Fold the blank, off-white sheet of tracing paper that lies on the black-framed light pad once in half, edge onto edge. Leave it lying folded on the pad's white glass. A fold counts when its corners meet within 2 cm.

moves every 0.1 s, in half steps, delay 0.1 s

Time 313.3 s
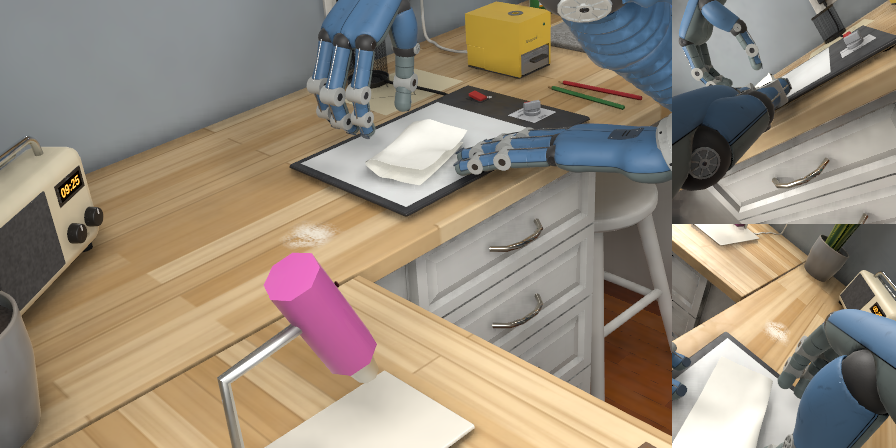C528 R500630580502600497436499423080t526522698i537628699m507628699r478628694e594479609 L563671546465591523574542448046t593335619i547271654m508255662r469269655e556549455

R507500500t500505500m500499500 L501484502
R507500500502504503500t501511499i500494500m500497500r500495500 L500482503
R508500497502504503500t500504500i500496500m500496500 L498480504
R509500496504506502500t500503501i500496501r500494500 L495478506
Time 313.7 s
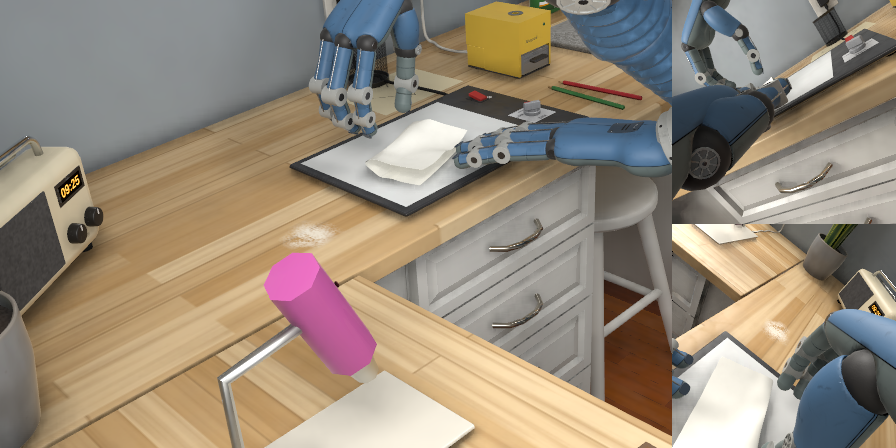C528 R501630580501600498435499424067t527531697i537622699m507625699r478623694e596478611 L563668546464590523574543448046t593335619i547271654m508255662r469269655e556547455

R509502496504506502500t499500501i500496501m500496501 L490476510
R509502496502506503500t500503500m500496500r500494500 L484476512
R510502497502506503500t500504500i500494500m500496501r500495500 L478480514
R510502497502506503500t500504500i500494500m500492500r500494500 L473484518
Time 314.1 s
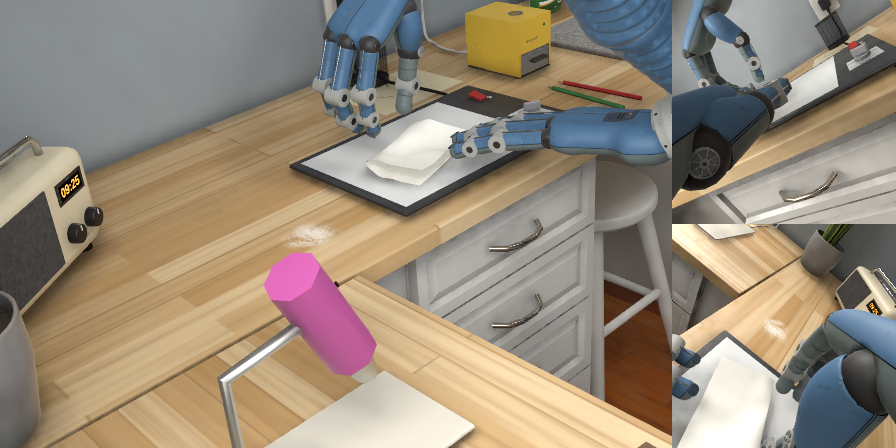C528 R502630580500600499433500426062t527532698i537618700m507621700r478618694e597478611 L561665548464591523574542448046t593335619i547271654m508255662r469269655e556544455

R510502497502508503500t500504500i500494500m500495500r500495500 L470492520e493490478
R509502498502508503500t500508500i500494500m500492500r500494500 L470498520e494500479
R510502497502508503500t500504500i500494500r500494500 L472506519
R509502498502506503500t500507500i500494500m500491500r500494500 L473512518
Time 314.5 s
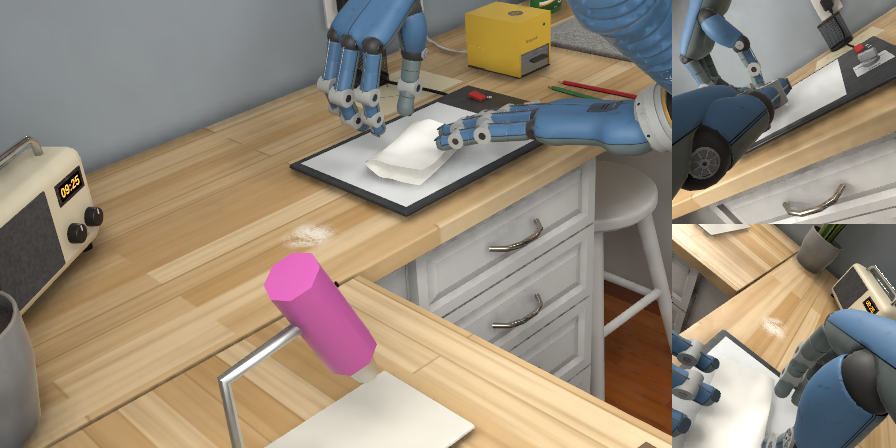C528 R503630579498600501430500429049t527537698i537611700m507613700r478611694e598477614 L556662551464591523574542448046t593335619i547271654m508255662r469269655e556541454

R508502497502506503500i500494500m500494500r500494500 L480516513
R508502497502508503500t499508500i500494500m500494500r500494500 L484520509
R508504497502508503500t499505500i500494500m500495500r500495500 L492526506
R506504498502508503500t500505500i500494500m500494500r500494500 L494530505
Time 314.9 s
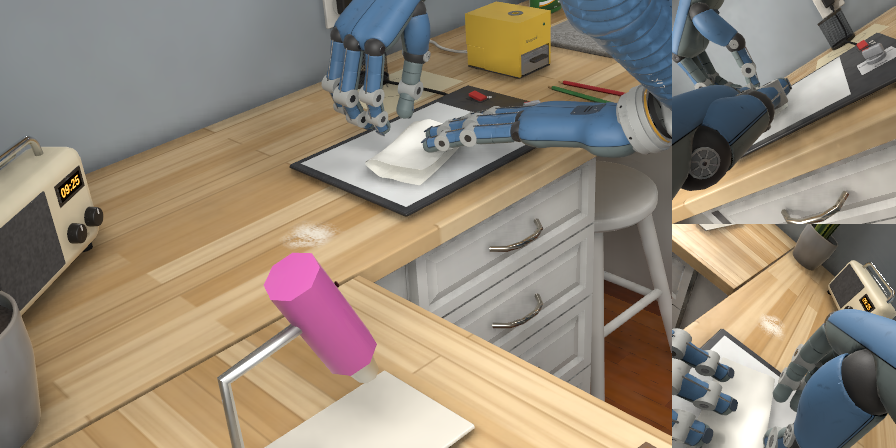C528 R504630579497600502428500431034t527544698i537604700m508605700r478603694e600478617 L552664553465591523574542448046t593335619i547271654m508255662r469269655e556541454

R506504501502506503500t500505500i500494500m500494500 L497530502
R506504501502506503500t500505500i500494500m500494500r500494500 L498528501
Rt500505500m500495500 L500524500
R506504501501506502500t500505500i500496500m500495500r500496500 L503522500
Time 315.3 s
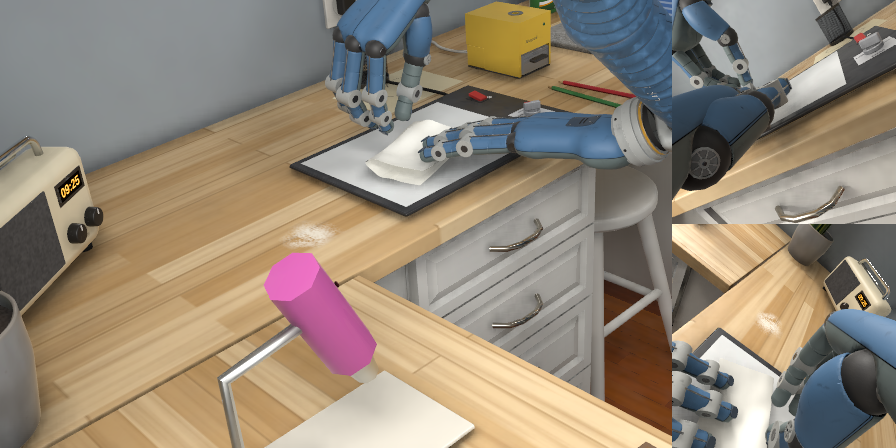C528 R504631579496600504425499434020t527551698i537596700m508598700r478597694e602479620 L551669554464591523574542448046t593335619i547271654m508255662r469269655e556545455

R506504501501504502500t500503500m500499500 L504520499
R504504499501504502500t500507498i500494498m500498499 L504518499
Rt500503500i500499500 L502514499
Rt500505498i500497499m500498499 L502512499
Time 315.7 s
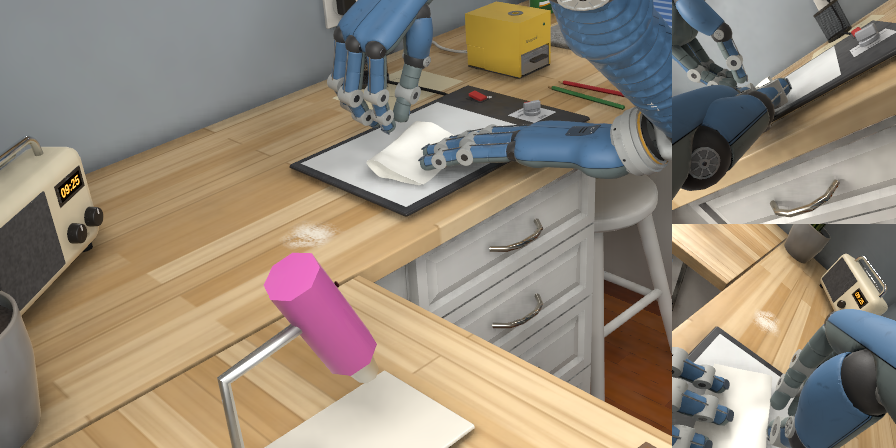C528 R504631579495600505424499435009t527557698i537590699m508593699r478593694e603480623 L551672554464590523574543448046t593335619i547271654m508255662r469269655e556548456

R506504501t501509498i500496499m500497499
Rt500499500i500501500m499499500
hold
Rm500501501 Lm500501501
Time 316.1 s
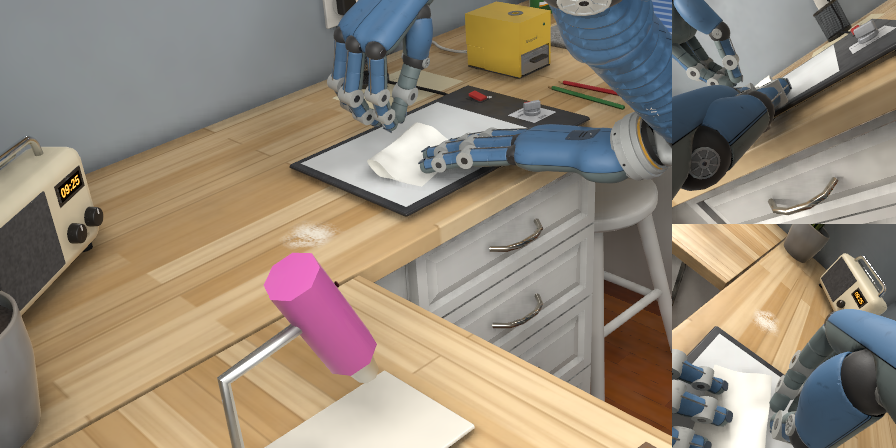C528 R504631579495600505424499435000t527563696i537588699m507591699r478593694e603480623 L551673554464590524574543448046t593335619i547271654m508254662r469269655e556548456

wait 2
Lm499501501
Lm499502501
R506504501 Li499501501
hold
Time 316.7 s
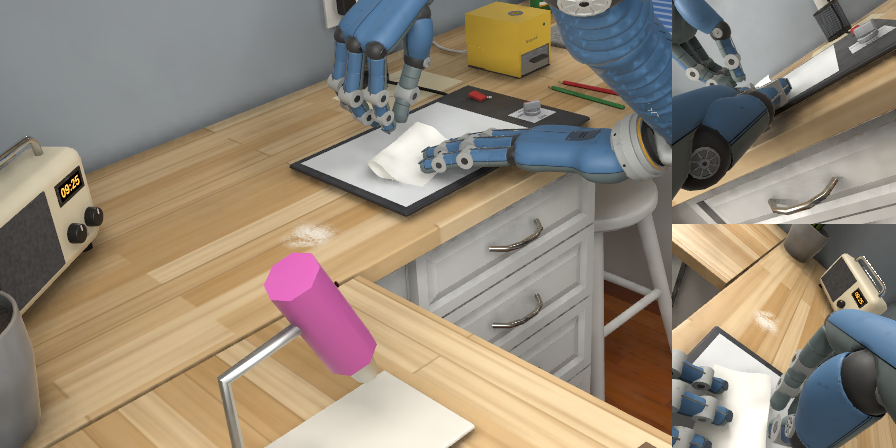C528 R504631579495600505424499435008t527557698i537591700m507592699r478593694e603480623 L551673554464590524574543448046t593335619i547271654m508255662r469269655e556548456

Lm500501502
hold
R506504501
Li500501501
